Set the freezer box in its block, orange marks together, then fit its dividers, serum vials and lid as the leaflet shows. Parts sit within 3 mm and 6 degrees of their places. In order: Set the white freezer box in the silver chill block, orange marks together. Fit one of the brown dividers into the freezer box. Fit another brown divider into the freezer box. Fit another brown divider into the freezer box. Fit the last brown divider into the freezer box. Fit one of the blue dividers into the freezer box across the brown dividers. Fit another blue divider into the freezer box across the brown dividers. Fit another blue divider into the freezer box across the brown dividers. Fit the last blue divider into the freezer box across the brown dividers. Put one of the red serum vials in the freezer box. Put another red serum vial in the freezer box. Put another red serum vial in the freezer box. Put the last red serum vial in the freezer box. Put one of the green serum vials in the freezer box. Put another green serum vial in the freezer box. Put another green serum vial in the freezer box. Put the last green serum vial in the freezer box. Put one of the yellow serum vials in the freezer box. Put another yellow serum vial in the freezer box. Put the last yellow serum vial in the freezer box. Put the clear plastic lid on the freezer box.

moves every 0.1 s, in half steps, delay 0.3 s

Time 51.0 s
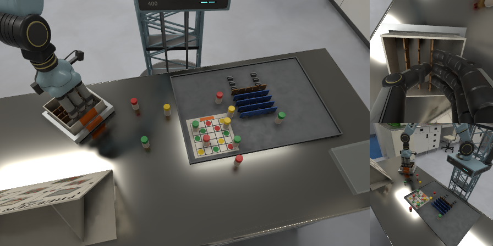C559 R411666361506600495579492439000t500488675i530509678m500509678r470509678e429507434

hold
Rt500499500i500501500m500501500r500501500
Rt500499500i500501500m500501500r500501500
Rt500496500i500504500m500504500r500504500
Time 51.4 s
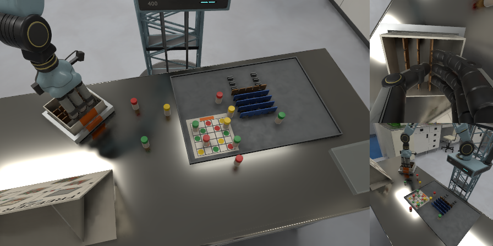C559 R411666360506600495579493439000t500487676i530510678m500510678r470510678e430507434

Rt500495500
hold
Rt500496500
Rt500496500
R500496500
R500476500t500496501
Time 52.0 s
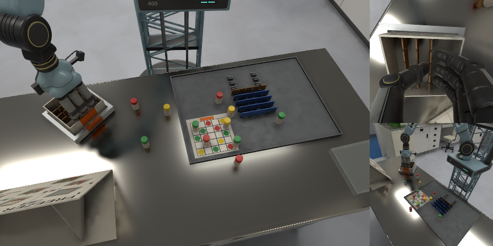C559 R412666360506600495579493439007t500484675i530514678m500514678r470514678e430507434

R504452499500498500500i500499500m500499500r500499500
R525430502500488500500t500502501
R550422506502476502500
R587450515503458504500t500504501
R618486518503444504500t500501500i500498500m500499500r500498500
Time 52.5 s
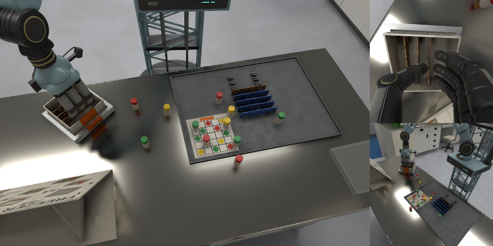C559 R412661360506600495579493439010t500481675i530514678m500514678r470514678e432505436

R629508522503436506500t500504498i500497499m500497499r500497499
R629510524503436506500t500501500i500499500m500500499r500499500
R627506525503436506500i500501500m500501500r500501500
R627506525501436504500
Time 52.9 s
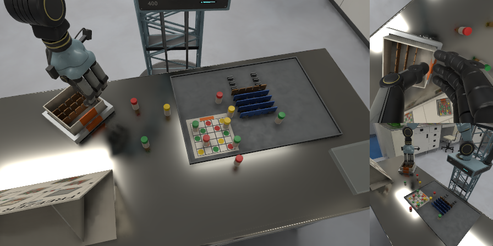C559 R429650363504600498593495464006t500483676i530513678m500513678r470513678e442498443

R627506525501436504500
R630504526499436504500
R631504524499436504500
R631504524499438504500
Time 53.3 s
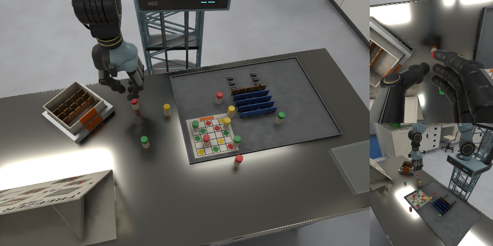C559 R456652369500600500599500512005t500484676i530512678m500513678r470512678e452495443

R631504522496438503500
R631506520496436503500
R629508520496436503500
R630508516496436503500
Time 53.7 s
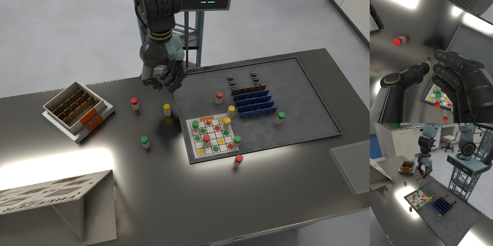C559 R484653374496600498583505556005t500484676i530513678m500513678r470513678e462493443

R628508518496438501500
R627508521496438501500
R625508523494438499500
R621510524494440499500e533516463
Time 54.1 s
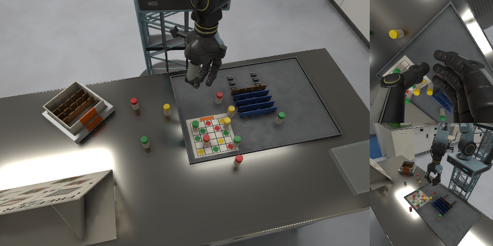C559 R512655378495600493548509588005t500484676i530513678m500513678r470513678e471494438

R601514523496448499500
R578516518497460496500
R551518512497474496500
R531520507498484498500
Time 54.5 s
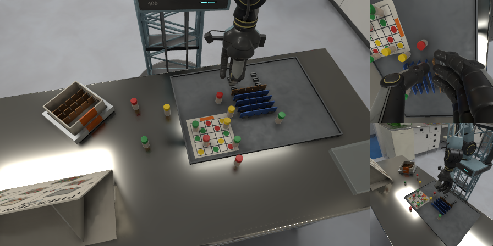C559 R538657383498599487504513599005t500484676i530513678m500513678r470513678e479497431

R517520503500490498500
R509518503500496498500
hold
R500502500
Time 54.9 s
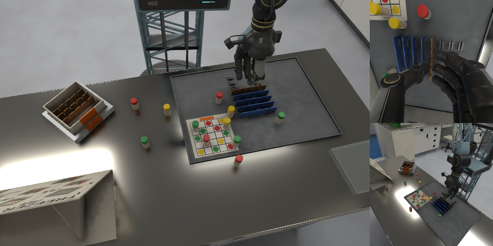C559 R551661386502599486482514597005t500484676i530513678m500513678r470513678e485500424

hold
hold
R501514496
R503530493
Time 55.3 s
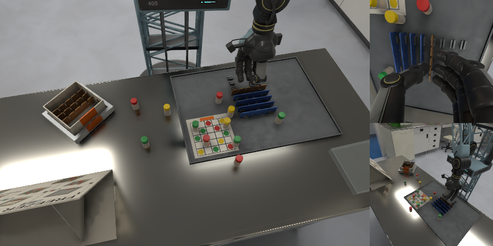C559 R552663387503599486480515597005t500484676i530513678m500513678r470513678e486501423

R503536493
R502532498
R500522500
R498514500
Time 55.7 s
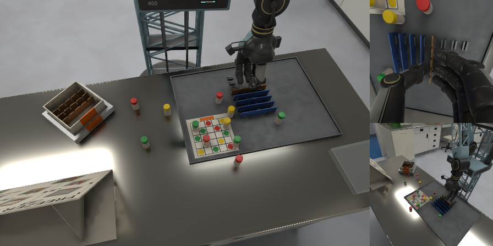C559 R553666386503599486480515597005t500484676i530513678m500513678r470513678e488503420

R500508500
Ri500498500m500498500r500499500
Ri500495500m500495500r500495500
hold
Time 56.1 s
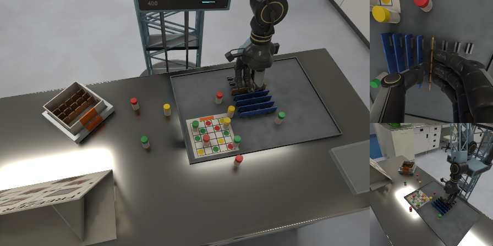C559 R553671385503599486480515597004t500486675i530513678m500513678r470513678e491506417

Ri500495500m500495500r500495500
Rt500501499i500499499m500499499r500500499
Rt500506498i500498498m500498498r500499498
Rt500510496i500496498m500496498r500497498
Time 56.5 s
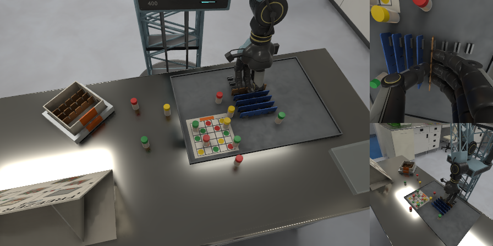C559 R553671386503599485480515597000t500486675i530510678m500510678r470510678e491506417

R500502498t500510496i500495498m500495498r500496498
R500500498502500502500
R500498498509500503500i500494498r500495499
R497494496517500503500
